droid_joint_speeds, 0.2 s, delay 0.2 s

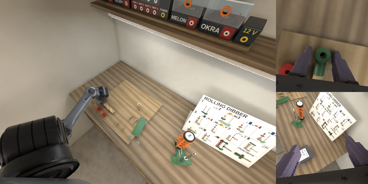R joints 145 64 -132 81 -64 55 -150, 542 -398 553, 30 66 -69, 94 -10 32, 94. L joints -19 25 43 90 -51 -80 -58, 219 671 31, -14 40 -91, 95 31 -1, 44. Torso joints 673. Base. Camera 200 63 838, 32 52 -79, 85 -53 0

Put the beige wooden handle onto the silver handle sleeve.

[0.00, 0.00, 0.00, 0.00, 0.00, 0.00, 0.00, 0.00, 0.00, 0.00, -0.01, 0.00, 0.00, 0.00, 0.01, 0.85, 0.000, 0.000, 0.000, 0.00]
